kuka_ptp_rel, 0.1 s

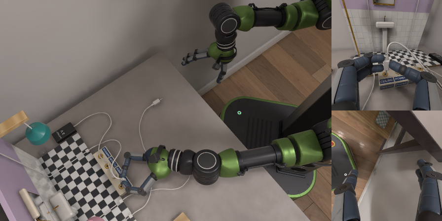R joints -23 -15 118 19 -110 30, 374 -61 737, 43 18 -88, 90 -14 41, 126, tips 0 -75 146, 12 74 147, -12 74 147. L joints 22 -19 108 73 -27 16, 539 395 856, 79 60 -12, 59 -80 -7, 8, tips 0 13 128, 12 -12 131, -12 -12 131. Torso joints 554. Camera 379 499 1684, 9 -37 -92, -98 -20 -2

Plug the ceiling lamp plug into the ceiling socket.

L: PTP_REL {A1 0.33, A2 0.52, A3 -0.82, A4 0.72, A5 -0.25, A6 -0.82}
L: GRIP(0.0)
